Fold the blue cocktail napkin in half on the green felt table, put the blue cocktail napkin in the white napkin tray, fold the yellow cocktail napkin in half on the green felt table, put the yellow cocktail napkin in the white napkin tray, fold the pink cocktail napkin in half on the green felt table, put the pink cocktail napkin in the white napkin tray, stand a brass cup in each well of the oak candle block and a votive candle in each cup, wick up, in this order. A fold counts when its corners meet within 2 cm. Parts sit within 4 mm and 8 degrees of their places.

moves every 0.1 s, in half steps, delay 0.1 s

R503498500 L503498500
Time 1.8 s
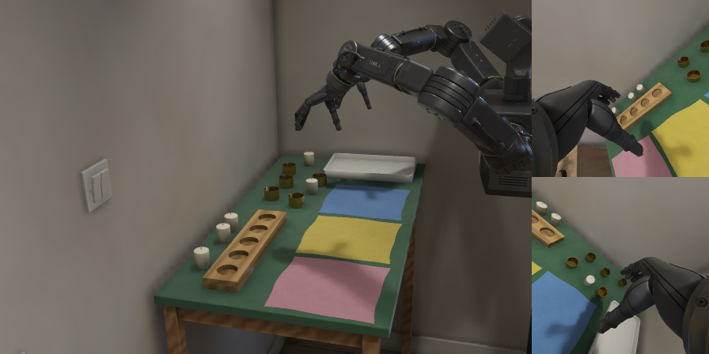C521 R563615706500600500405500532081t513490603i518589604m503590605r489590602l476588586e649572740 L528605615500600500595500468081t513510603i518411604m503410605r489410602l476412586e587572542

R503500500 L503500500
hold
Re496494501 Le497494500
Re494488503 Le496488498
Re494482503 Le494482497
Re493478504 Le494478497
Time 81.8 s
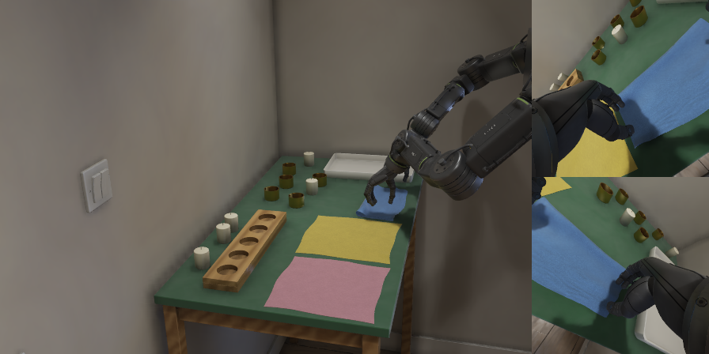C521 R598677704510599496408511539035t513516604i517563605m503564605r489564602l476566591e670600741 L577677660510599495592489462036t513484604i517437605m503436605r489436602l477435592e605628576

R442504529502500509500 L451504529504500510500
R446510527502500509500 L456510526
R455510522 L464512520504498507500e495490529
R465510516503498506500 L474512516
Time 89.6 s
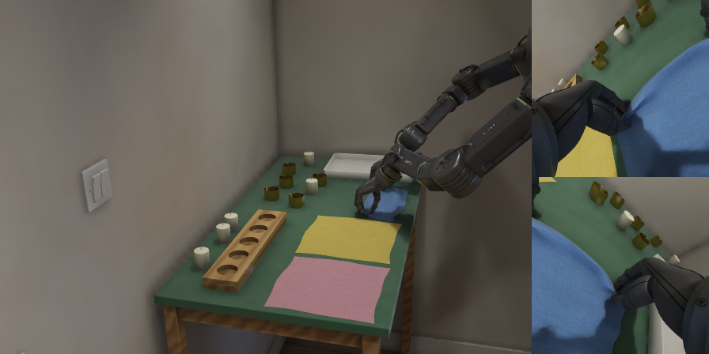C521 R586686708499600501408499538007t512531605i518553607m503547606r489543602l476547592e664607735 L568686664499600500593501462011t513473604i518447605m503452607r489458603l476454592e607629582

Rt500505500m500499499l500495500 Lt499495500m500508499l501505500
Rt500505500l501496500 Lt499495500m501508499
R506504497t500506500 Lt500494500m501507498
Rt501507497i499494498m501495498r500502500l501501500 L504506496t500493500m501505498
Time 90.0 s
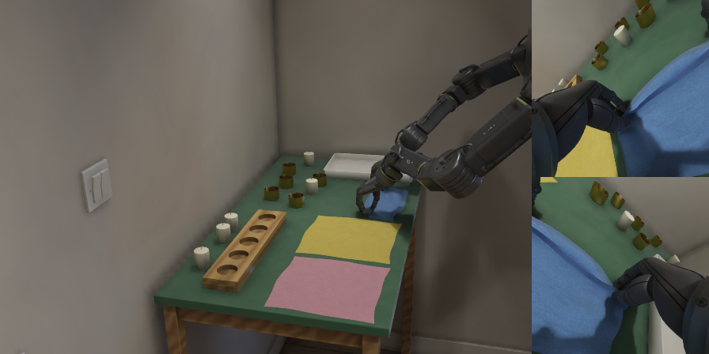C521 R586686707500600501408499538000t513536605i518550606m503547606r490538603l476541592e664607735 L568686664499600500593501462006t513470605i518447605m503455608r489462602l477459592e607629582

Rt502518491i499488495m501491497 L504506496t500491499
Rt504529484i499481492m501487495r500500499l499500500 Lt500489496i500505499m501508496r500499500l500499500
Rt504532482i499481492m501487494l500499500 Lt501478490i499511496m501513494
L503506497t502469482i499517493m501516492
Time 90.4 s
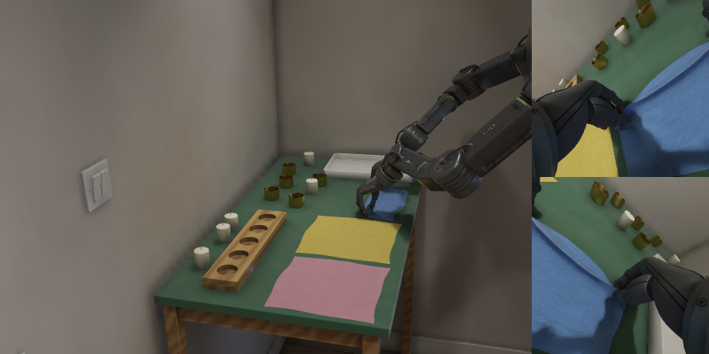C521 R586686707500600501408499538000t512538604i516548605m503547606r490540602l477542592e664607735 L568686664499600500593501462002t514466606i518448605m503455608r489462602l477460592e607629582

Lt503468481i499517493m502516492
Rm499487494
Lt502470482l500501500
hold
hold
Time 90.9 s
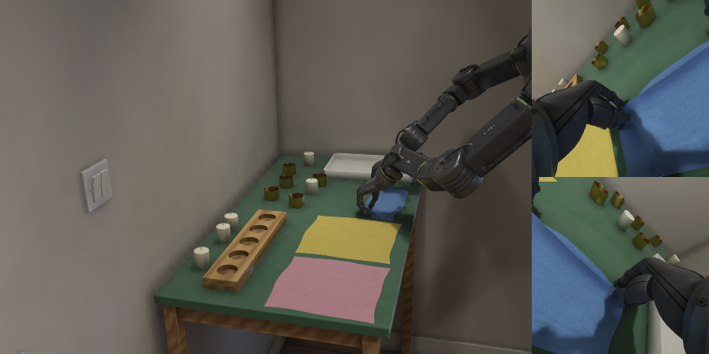C521 R586686708500600501408500538000t513539604i517548606m506547606r490539602l477540592e664607735 L568686664499600500593501462000t516463604i518450605m502457607r489461602l477460592e607629582

R503500497 L504500496
R504496496 L504496496
R506486495 L507486496
R509476495 L509478495501500499500
R510468496t504531482 L510470493
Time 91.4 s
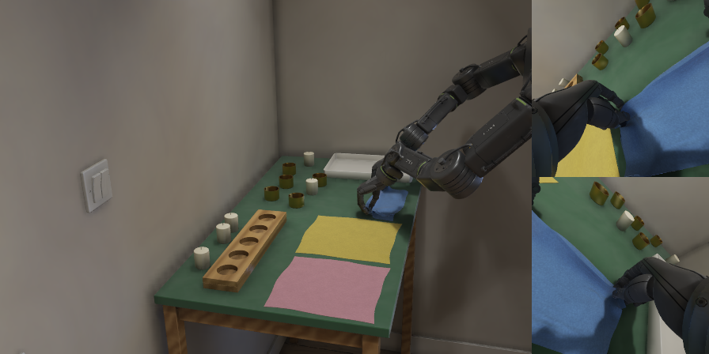C521 R587685707500600500408500538000t513539604i517548606m506546607r490539602l477540592e665607735 L569685664500600500593500462000t516462604i518449605m502459607r489461602l477460592e607629581

R510466496 L510466493
R509468495499498501500 L509468495
R507470496 L506470495
R506476497 L506476497
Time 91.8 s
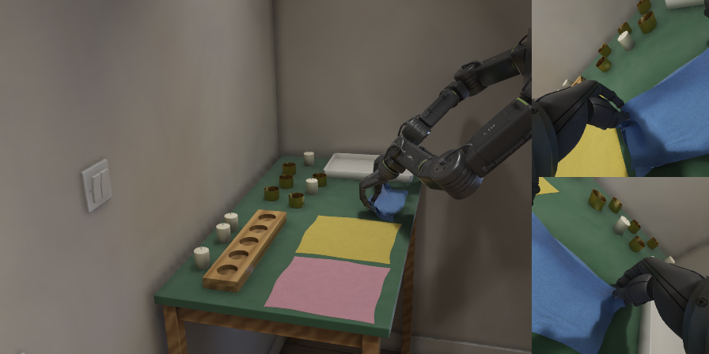C521 R588680707500600500407500538000t513539604i517548606m506546607r490539602l477540592e666604737 L570680663500600501593500462000t516462604i518449605m502459607r489461602l477460592e606628579

R506480497 L506480497
R506486497 L504486496
hold
hold
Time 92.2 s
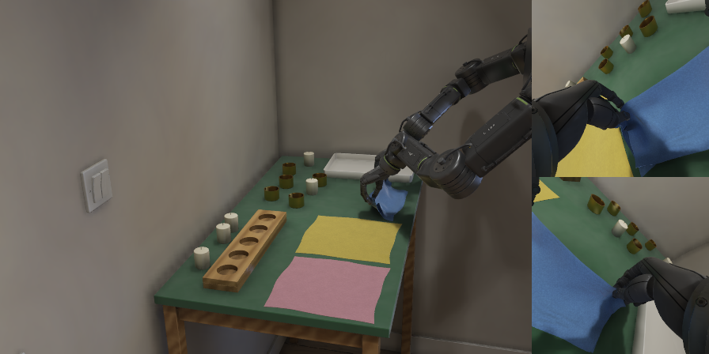C521 R589677707499600500407500537000t513539604i517548606m506546607r490539602l477540592e668603739 L571677663500600500593500462000t516462604i518449605m502459607r489461602l477460592e606628578

L501498499
hold
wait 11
R504486496 L509488495
R510474493 L514474492
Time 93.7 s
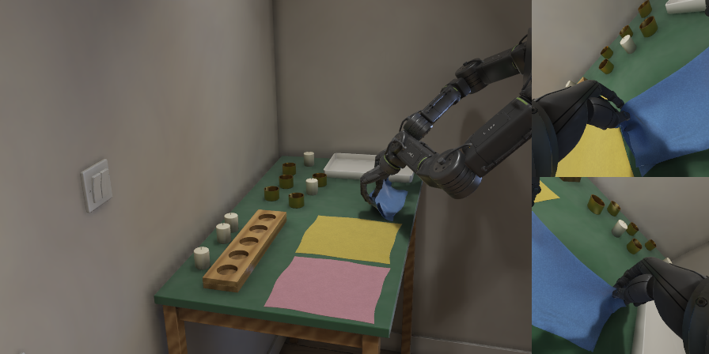C521 R589677707500600500407500537000t513539604i517548606m506546607r490539602l477540592e668603739 L571677663500600500593500462000t516462604i518449605m502459607r489461602l477460592e606628578

R520454490501502499500 L523454487499502499500
R527438486e512470516 L526438484e481482482
R531428480500504497500e511468517 L522428483500504500500e457454477
R529426473e507470513 L514426479500506500500e437422473
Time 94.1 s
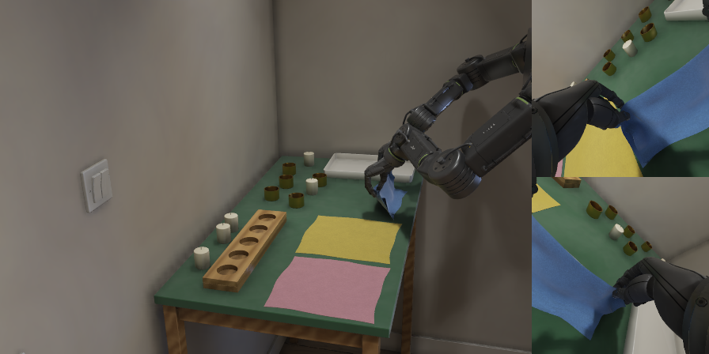C521 R592669705500600500408500538000t513539604i517548606m506546607r490539602l477540592e669600740 L574669661500600500592500462000t517462604i518449605m502459607r489461602l477460592e605627576

R521432461499506499500e494480505 L501430466500508500500e431406463
R512438448500506500500 L491438454499512499500e438404451
R506448435500508500500 L484448444499514499500e449406438
R502456425500508500500e446496479 L481458436500516497500e462410432
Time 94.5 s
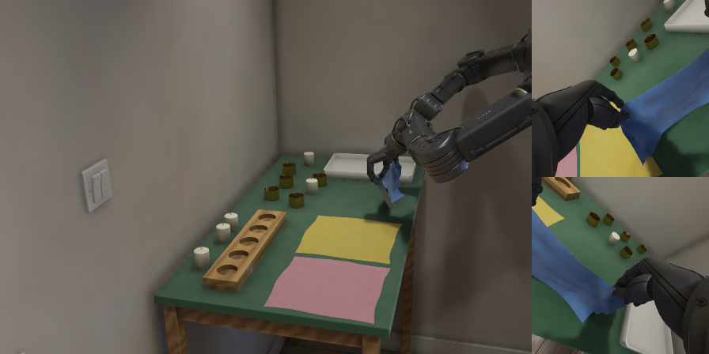C521 R595659699500600500409500541000t513539604i517548606m506546607r490539602l477540592e670596742 L574658657499600500590501457000t517462604i518449605m502459607r489461602l477460592e595614571

R501468418500508500500e429484473 L479468430500518497500e478428428
R498478415500508500500e407452464 L478478428500518497500e492448423
R498484415500508500500e390422454 L475484428499516499500
R498488415501508499500e384408441 L475488428500516500500
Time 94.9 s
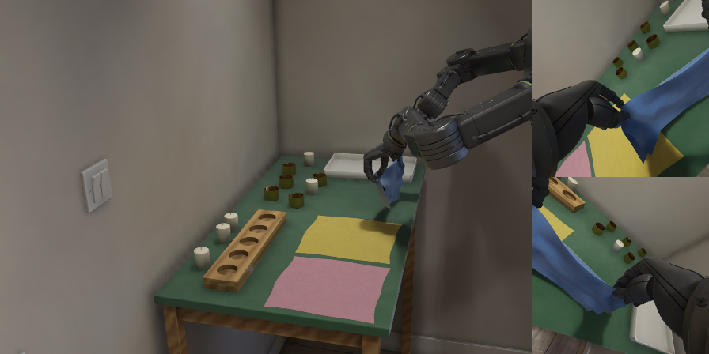C521 R595654686500600499411500545000t513539604i517548606m506546607r490539602l477540592e659594738 L571654646500600500585500448000t517462604i518449605m502459607r489461602l477460592e590602559

R498490418501508499500e387408427 L472490428500516500500e517482427
R495490418501508499500e396416416 L473492430500516500500e520484430
R493490419501508499500e406428410 L473492430500516500500
R493492419501508499500e419442403 L473494430500514500500
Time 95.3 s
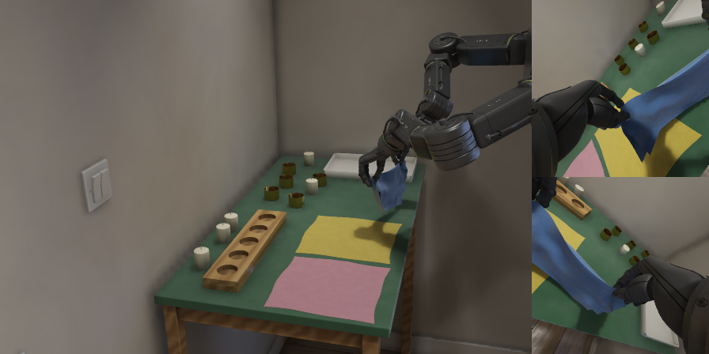C521 R593652670500600500413500550000t513539604i517548606m506546607r490539602l477540592e637576724 L565652633500600500580500440000t517462604i518449605m503460607r489461602l477460592e593597543

R492494418500508500500e430456404 L472494431500514500500
R492496418500508500500e439464401 L472496431500514500500
R491496422500508500500e450474407 L473496435500512500500
R490496430500506500500e461476419 L476496441500510500500
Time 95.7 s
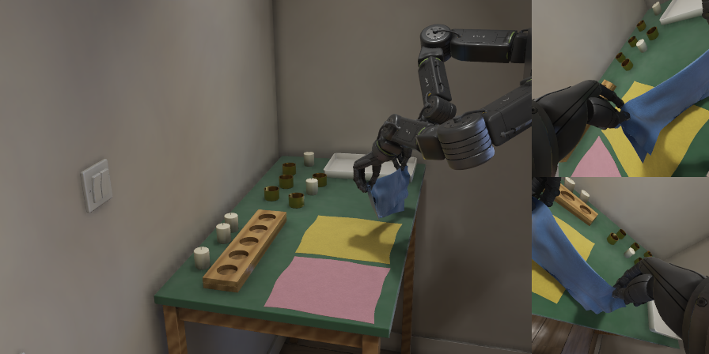C521 R592652659500600500416500554000t513539604i517548606m506546607r490539602l477540592e628571712 L561652623500600500575500434000t517462604i518449605m503460607r489461602l477460592e596594536

R493498442e472486434 L479498454500508500500
R495498456499504501500e481492452 L484498465500506500500
R498498474e490498474 L492498480
Re496500490
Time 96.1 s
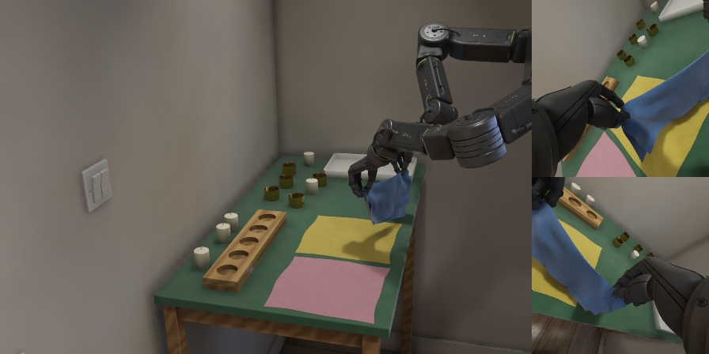C521 R590651649500600500417500556000t513539604i517548606m506546607r490539602l477540592e622568700 L557651615501600501572500431000t517462604i518449605m503460607r489461602l477460592e599591530

hold
hold
hold
hold
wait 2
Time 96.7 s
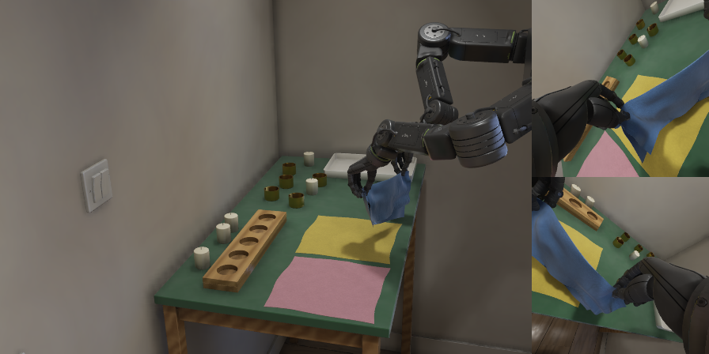C521 R590651648500600500417500556000t513539604i517548606m506546607r490539602l477540592e622568698 L557651614501600501572500430000t517462604i518449605m503460607r489461602l477460592e599591529

R503500506 L504500504
R503502506
hold
hold
hold
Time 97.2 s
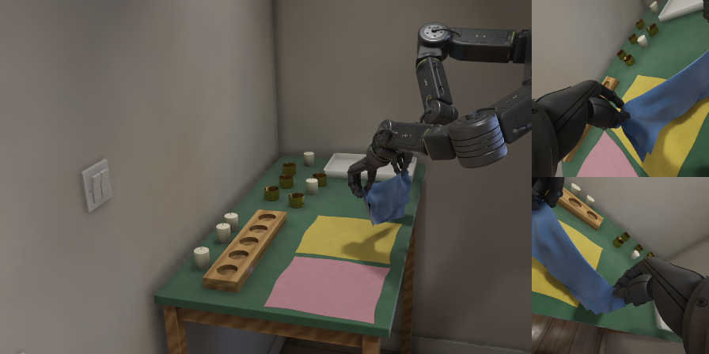C521 R590652649500600500417500556000t513539604i517548606m506546607r490539602l477540592e622568699 L557652615501600500572500430000t517462604i518449605m503460607r489461602l477460592e599591529

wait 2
B502501495
B505503486
B509506475
B512508465
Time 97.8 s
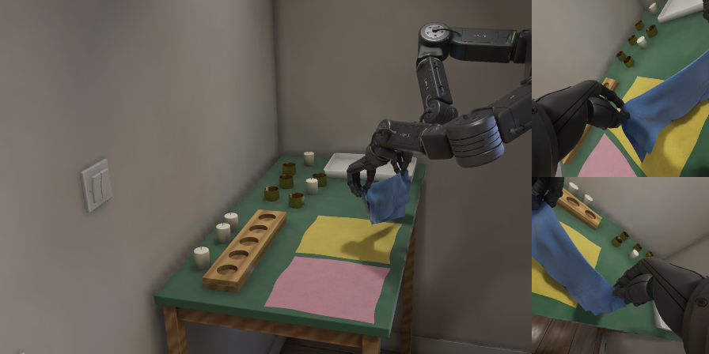C521 R590651650500600500418500558000t513539604i517548606m506546607r490539602l477540592e622568700 L556651617501600501571500429000t517462604i518449605m503460607r489461602l477460592e597591531

B516510456
B519512448
B522514440
B525515433
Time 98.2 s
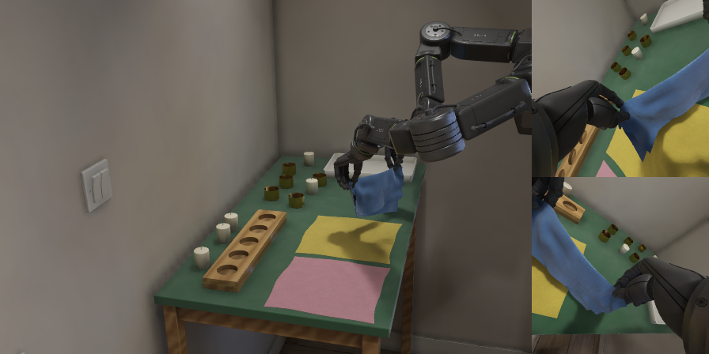C521 R587652661500600500426500568000t513539604i517548606m506546607r490539602l477540592e626568706 L549652632501600500561500421000t517462604i518449605m503460607r489461602l477460592e579591542

B527516428
B528516424
B529517420
B530517419
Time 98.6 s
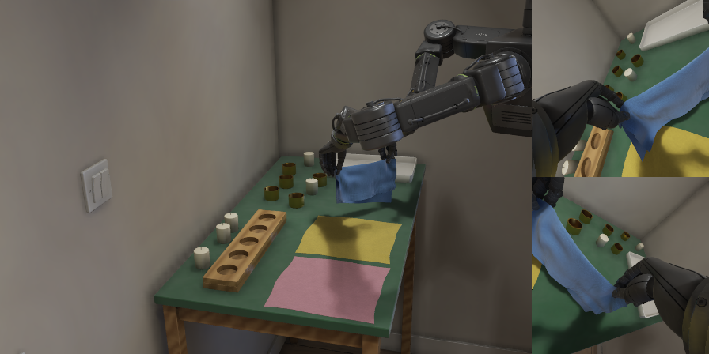C521 R585652681500600500442500582000t513539604i517548606m506546607r490539602l477540592e633568716 L543652660501600500543500410000t517462604i518449605m503460606r489461602l477460592e553591566

B530517419
B529517420
Ri499480491 B528517423
B527516427
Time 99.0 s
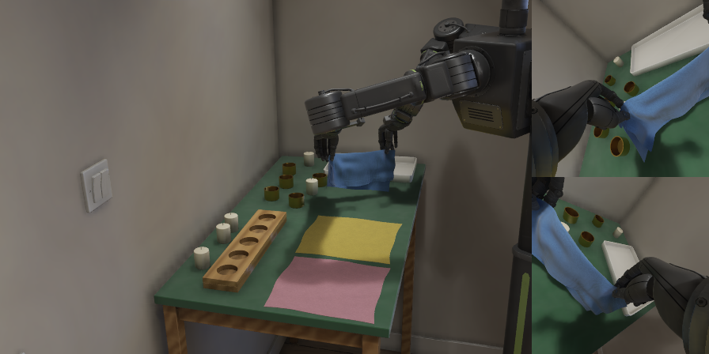C521 R590652703500600500464500593000t513539604i517548606m506546607r490539602l477540592e644568726 L543652693501600500520500402000t517462604i518449605m503460606r489461602l477460592e530591599

B525515432
B523514438
B520512445
B517510453
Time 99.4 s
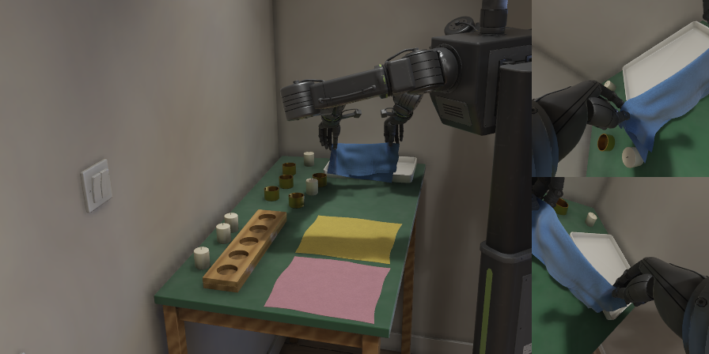C521 R597652720500600500484500599000t514539604i519548606m506546607r490539602l477540592e655568732 L549652721501600500499500400000t517462604i518449605m503460606r489461602l477460592e517591631

B513509463
R504498496500500500500 B510507473
B506504483
hold
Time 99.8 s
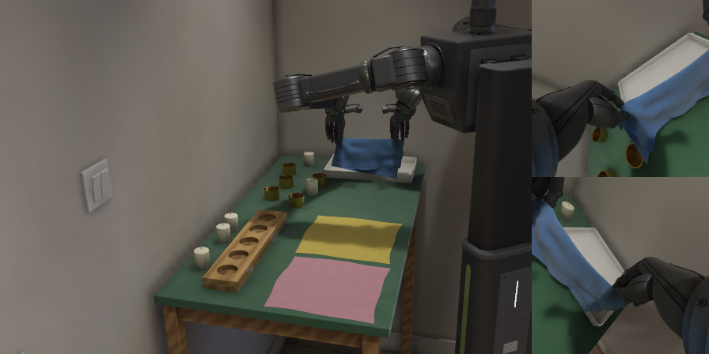C521 R603652730500600500495500600000t514539604i519548606m506546607r490539602l477540592e662568734 L555652735501600500488500401000t517462604i518449605m503460606r489461602l477460592e513591650

hold
hold
B500500500
hold
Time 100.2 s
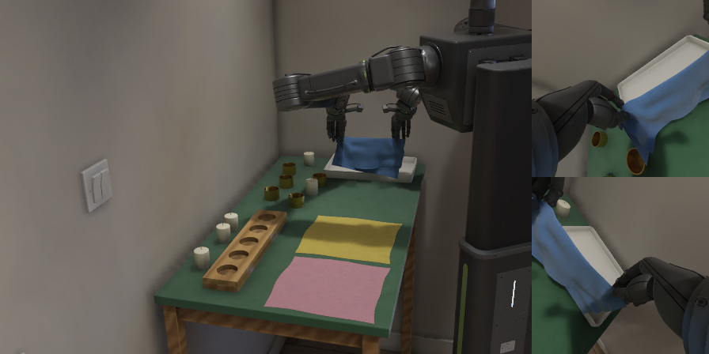C521 R603651730500600500496500600000t514539604i519548606m506546607r490539602l477540592e663568734 L556651736501600500487500401000t517462604i518449605m503460606r489461602l477460592e513591652

hold
hold
hold
hold
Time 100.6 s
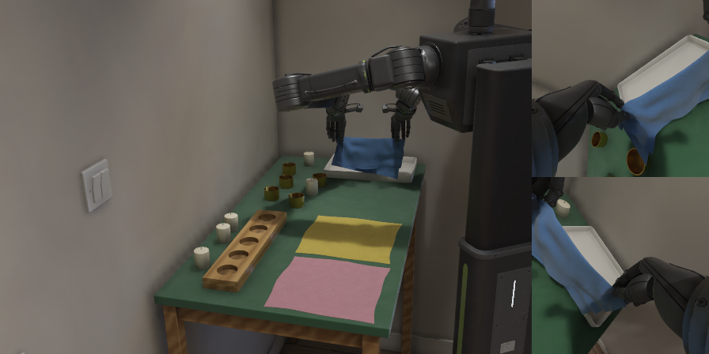C521 R603652730500600500496500600000t514539604i519548606m506546607r490539602l477540592e662568734 L556652737501600500487500401000t517462604i518449605m503460606r489461602l477460592e513591652

hold
hold
hold
R500504494 L501504499500502500500
R498512489500502500500e486502497 L501510499500504500500
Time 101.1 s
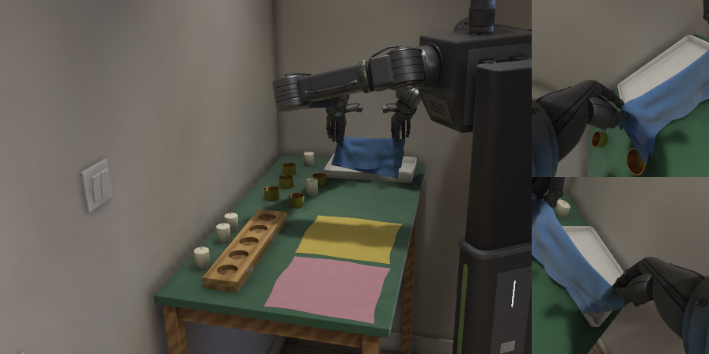C521 R603652730500600500496500600000t514539604i519548606m506546607r490539602l477540592e662568734 L556652737501600500487500401000t517462604i518449605m503460606r489461602l477460592e513591652

R495522483e469500490 L500522500501508501500
R492530477500504500500e455498484 L499530501501512501500
R492536477501504501500e454502483 L497538503501516501500
R492540480501506501500e468522489 L496540504501516501500
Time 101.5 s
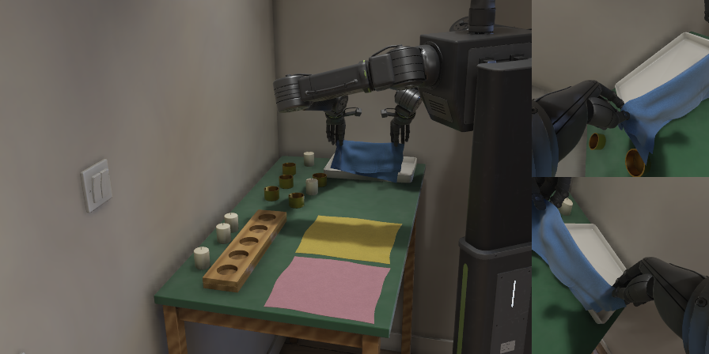C521 R602656728500600500498500600000t514539604i519548606m506546607r490539602l477540592e658568733 L556655737500600500482500402000t517462604i518449605m503460606r489461602l477460592e513592652

R495542486500506500500e486544497 L498542507501516501500
R498542491500506500500e494554497 L501540510501514501500
R503538503500506500500e500542500 L506536519500512500500
R508532514500508500500 L510530526500508500500
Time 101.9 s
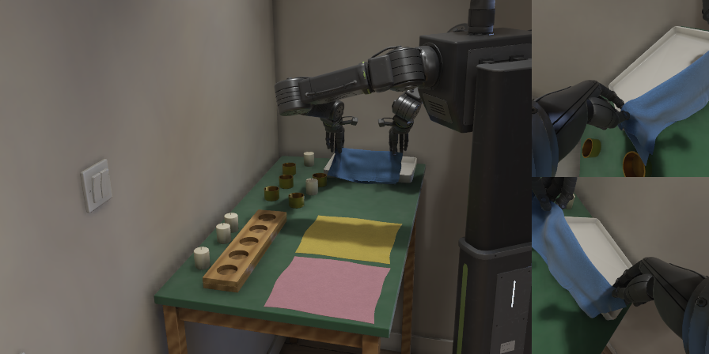C521 R601663726500600500501500600000t514539604i519548606m506546607r490539602l477540592e654574731 L555662738500600500473500404000t517461604i518449605m503460606r489461602l477460592e514594654

R512526525 L513526532500506500500
R513520532501506501500 L515520537501506501500
R514516533 L515516540
R516516535500504500500 L517514542501504501500
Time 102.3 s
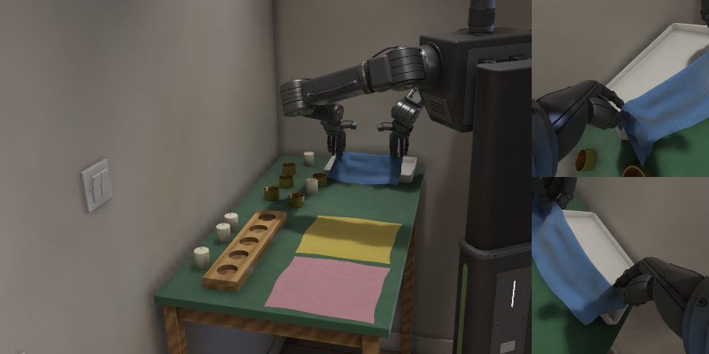C521 R602667730500600500505500600000t514539604i519548606m506546607r490539602l477540592e655578732 L557667744500600500469500405000t517461604i518449605m503460606r489461602l477460592e517596659

R516516535500504500500 L515514540
R516518535 L517516539
R516520535 L515520537
R516522535 L515522537500500500500
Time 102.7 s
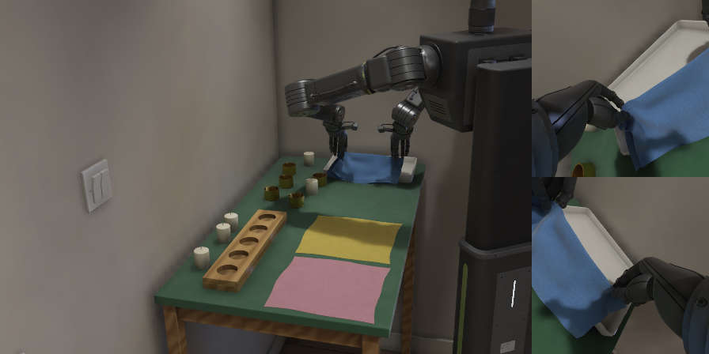C521 R604670736500600500507500600000t514539604i519548606m506546607r490539602l477540592e658579732 L559670751500600500468500405000t517461604i518449605m503460606r489461602l477460592e521598665

R516524535e511508503 L514524536
R516526535e510514502 L514524536
R514526536e520522504 L516524535
R516526535e528536504 L516524535
